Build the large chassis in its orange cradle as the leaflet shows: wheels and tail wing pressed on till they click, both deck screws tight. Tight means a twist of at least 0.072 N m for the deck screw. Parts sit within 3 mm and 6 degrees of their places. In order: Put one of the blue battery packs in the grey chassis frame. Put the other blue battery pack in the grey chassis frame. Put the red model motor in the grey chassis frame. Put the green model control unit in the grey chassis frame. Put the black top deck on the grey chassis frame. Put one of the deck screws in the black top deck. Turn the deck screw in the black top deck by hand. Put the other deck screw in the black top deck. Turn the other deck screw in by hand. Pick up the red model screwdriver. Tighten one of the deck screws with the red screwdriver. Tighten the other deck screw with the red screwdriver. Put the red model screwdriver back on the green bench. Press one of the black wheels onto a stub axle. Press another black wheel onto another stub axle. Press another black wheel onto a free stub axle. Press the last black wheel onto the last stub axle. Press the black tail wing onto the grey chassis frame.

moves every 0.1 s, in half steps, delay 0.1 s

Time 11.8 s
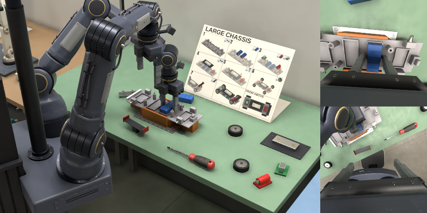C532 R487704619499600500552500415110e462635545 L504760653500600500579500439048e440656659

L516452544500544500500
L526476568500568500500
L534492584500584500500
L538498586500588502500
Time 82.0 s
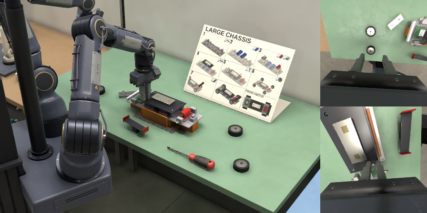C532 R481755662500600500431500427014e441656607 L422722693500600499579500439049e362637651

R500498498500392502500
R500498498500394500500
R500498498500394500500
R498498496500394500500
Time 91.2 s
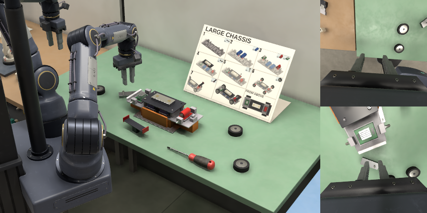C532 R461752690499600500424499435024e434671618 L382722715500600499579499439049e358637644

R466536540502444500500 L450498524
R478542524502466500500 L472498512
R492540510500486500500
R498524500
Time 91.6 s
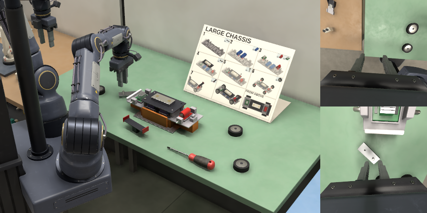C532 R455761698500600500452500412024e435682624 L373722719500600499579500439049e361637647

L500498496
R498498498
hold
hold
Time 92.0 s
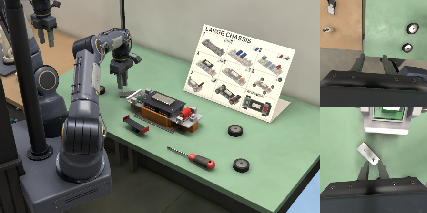C532 R455762698500600500452499412024e435683625 L373722719500600499579500439049e360637646

hold
L500498496
L502498496
hold
L500498496
hold
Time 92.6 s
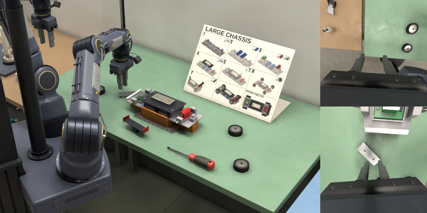C532 R455762698500600500452499412024e435683625 L374722719500600499579500439049e360637646

hold
R500522498
R500542498502500500476
R500534498
hold
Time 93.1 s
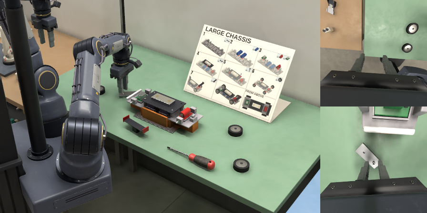C532 R455769698499600500452500412024e435685626 L374722719500600499579500439049e360637646

R498498498500500500500
hold
R500498496
hold
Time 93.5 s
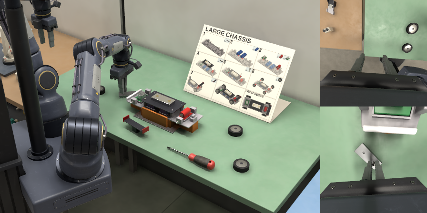C532 R455769698499600500452500412008e435686626 L374722719500600499579500439049e360637646

hold
hold
R500466498
R502436496500494500500
R512418486500470500500
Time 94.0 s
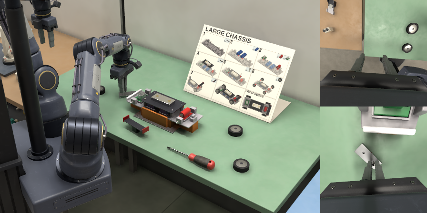C532 R455766698499600500452500412008e435684625 L374722719500600499579500439049e360637646

R524422476500446500500
R538438468500426500500
R542464466498416500500e524464480
R544480464498412500500e526470482
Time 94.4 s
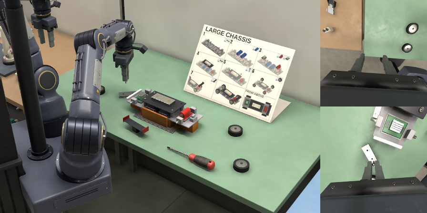C532 R461750694499600500494500400008e440672619 L374722719500600499579500439049e360636646

R546486464500410500500
R546490464500412500500
R548490462500410500500
R546490464500410500500
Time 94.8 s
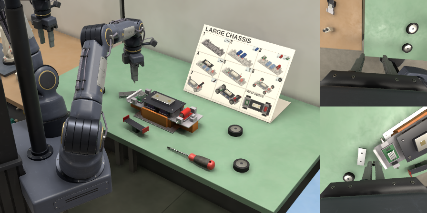C532 R469748688500600499550500413008e446667615 L374722719500600499579500439049e360636646

R544490464500410500500
R544490464500410498500
R544490464500410498500
R546490464500410498500
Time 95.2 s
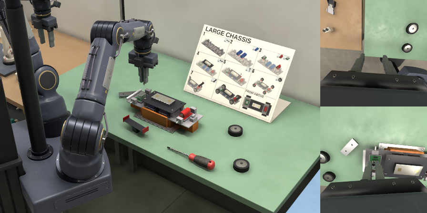C532 R480746679500600499596499471008e458660608 L374722719500600499579500439049e360636646

R546490464498410500500e538488474
R544490464498410500500
R544490464500412500500
R546490464500412500500
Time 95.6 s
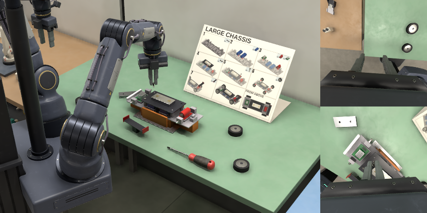C532 R490744672501600499593499537008e467657601 L374722719500600499579500439049e360636647

R546490464500412500500
R544490464500410500500
R542490464502410500500
R544490464502410500500
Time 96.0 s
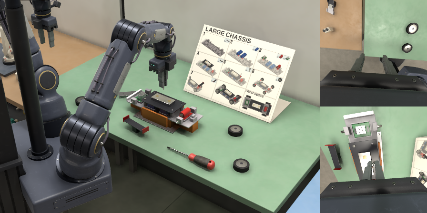C532 R499742665501600500557499582008e474657596 L374722719500600499579500439049e360636647

R544492466500412500500
R544494466500412500500
R542500466502416500500
R536514470502424500500
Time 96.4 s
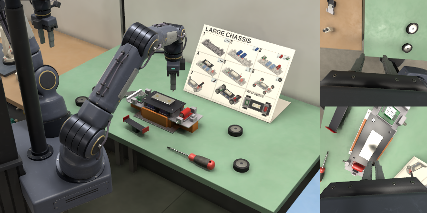C532 R509741658500600501494499600008e483657588 L374722719500600499579500439049e361636647

R530528474500436500500e526514486
R518542484500462500500e518516500
R508544490500484500500
R502528496
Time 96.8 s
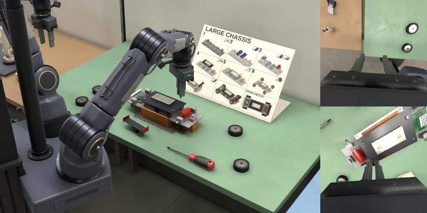C532 R516747653499600502450498587008e489660585 L374722719500600499579500439049e361636647

hold
R500498498502500498500
hold
R498498496500500500500
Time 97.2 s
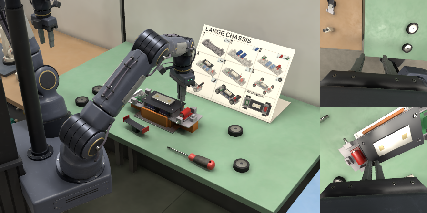C532 R516750653500600502448498586008e490661585 L374722719500600499579500439049e361636647

hold
R500500498
R500502498
R500504498
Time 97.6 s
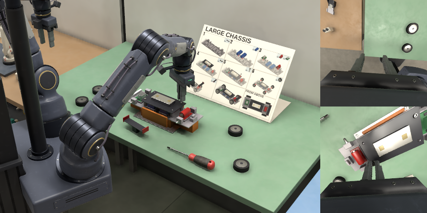C532 R516751653500600502448498586008e490661585 L374722719500600499579500439049e361636647

R500506498
R500506498
R498506496
R498504496
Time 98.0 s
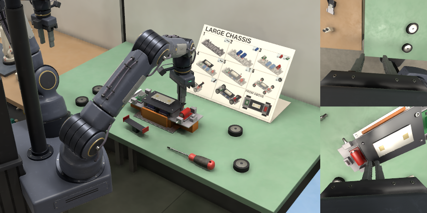C532 R516752653500600502448498586008e491661585 L374722719500600499579500439049e361636647

R500502498
hold
hold
R498500498
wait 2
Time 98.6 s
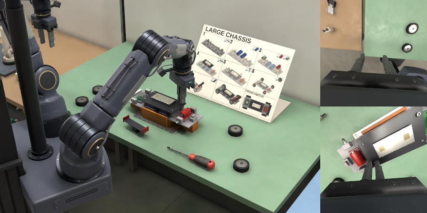C532 R516753653500600502449498586008e491662586 L374722719500600499579500439049e361636647

hold
R500502498
R500506498498500500500
R500510496
R500510496
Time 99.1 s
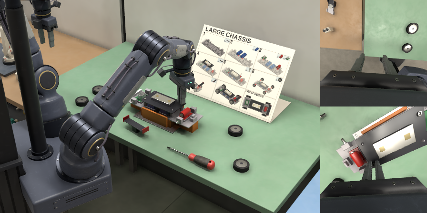C532 R516754653500600501448499586008e491662586 L374722719500600499579500439049e361636647

R500504496500500498500
hold
hold
R500500498500544500500
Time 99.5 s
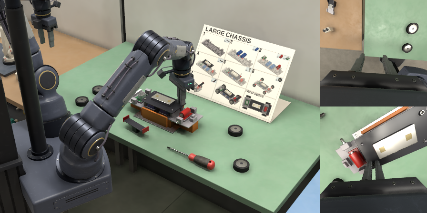C532 R516755653501600501448500586008e491662587 L374722719500600499579500439049e361636647

R500500498500590500500
R500500498500612500500
R500500498500610500500
R500500498500610500500
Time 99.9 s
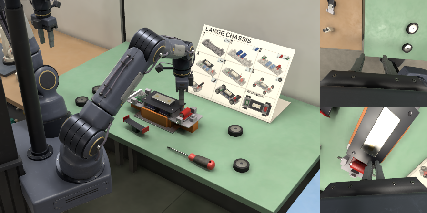C532 R516755653501600500510500600008e488661589 L374722719500600499579500439049e361636647

R500500496500610500500e470494524
R500500496500610500500
R500500496498612500500
R500500496498612500500
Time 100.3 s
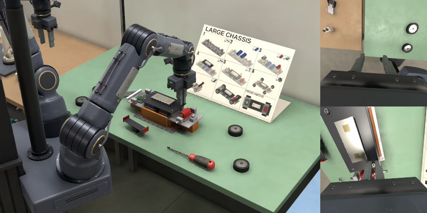C532 R516755654500600500586500552008e480659594 L374722719500600499579500439049e360637647

R500500496500610500500
R500500496500608500500
R500500496500610500500
R500500496500610500500e468502526
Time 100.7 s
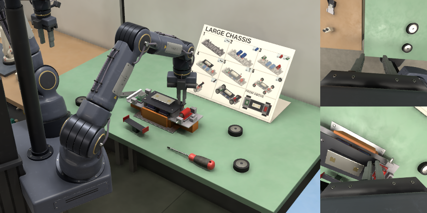C532 R516755654500600500599500483008e476659597 L374722719500600499579500439049e360637646

R500500496498612500500
R500500498498612500500
R500500498500610500500
R500500498500610498500
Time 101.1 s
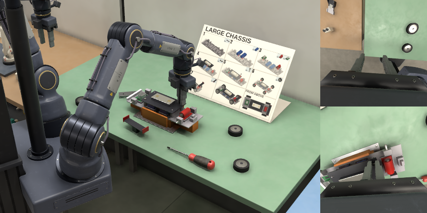C532 R516755654499600499554500416008e470660602 L374722719500600499579500439049e360636647

R500500498500610500500
R500500498500608500500
R500500498500610500500e468514526
R500500498500610498500
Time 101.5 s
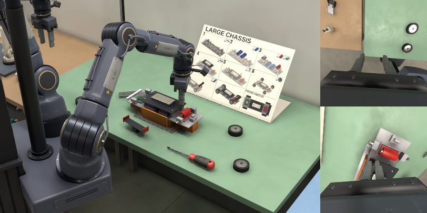C532 R517755654499600500474500403008e465661606 L374722719500600499579500439049e361636647

R500498498500610498500
R500498498500610500500
R498498498500610500500
R500498498500608498500
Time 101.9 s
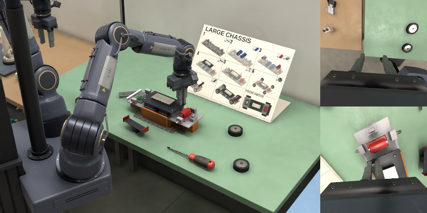C532 R517755653499600501407499462008e457665612 L374722719500600499579500439049e361636647

R500498498500610498500
R500498498500612500500e474524522
R500498498500604500514
R500498498500564500506
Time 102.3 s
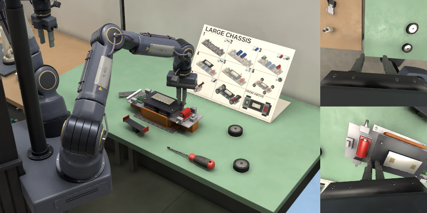C532 R517755653500600501406500533008e453669616 L374722719500600499579500439049e360636647

R500496496
hold
R500496498500500498500
R498498498
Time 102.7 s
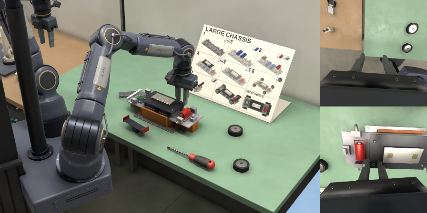C532 R517754653500600501413500550014e452670617 L374722719500600499579500439049e360636646

hold
hold
hold
R500500496500454500500
R500500496500408500500
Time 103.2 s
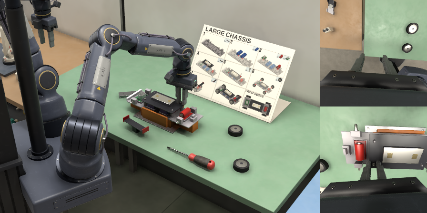C532 R516755653500600501408500539014e452669616 L374722719500600499579500439049e360636647

R500498496500390500500
R498498498500392500500e520484484
R498498498500392500500
R500498498500388500500
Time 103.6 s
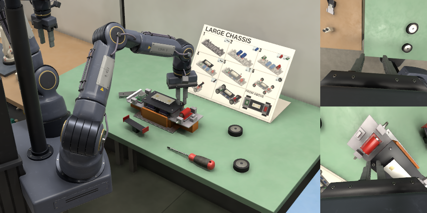C532 R517755653500600500405500468014e456666613 L374722719500600499579500439049e360636647

R500498498500390502500
R500498498500390502500
R500498498500392500500e522490484
R500498498502390500500
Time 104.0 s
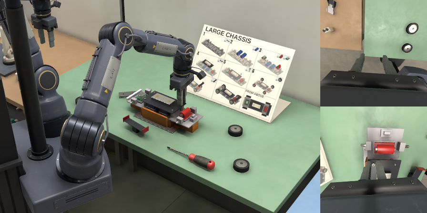C532 R517755654499600500459499409014e462662608 L374722719500600499579500439049e360636647

R498500498500390500500
R500500496500392500500
R500498498500392500500
R500498496500390500500
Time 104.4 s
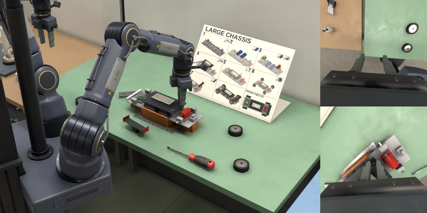C532 R516755654499600499538500407014e467660604 L374722719500600499579500439049e361636647

R498498498500388500500e524496482
R498498498500392500500
R500498498500392500500
R500498496500392500500
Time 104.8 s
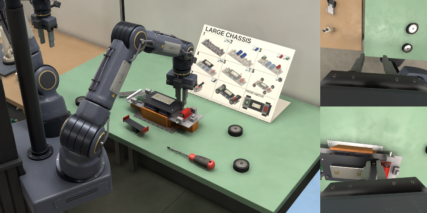C532 R516755654500600499594500465014e473659600 L374722719500600499579500439049e361636647

R500498496500390500500
R500498498500390500500
R498500498500390500500e524504484
R498500498500390500500
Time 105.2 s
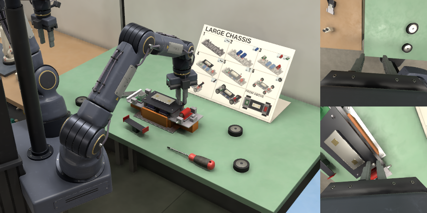C532 R516755654501600499584500554014e481659594 L374722719500600499579500439049e361636647

R498498498500390502500
R500498496500392502500
R500498496502390500500
R500498498502390500500e520506484
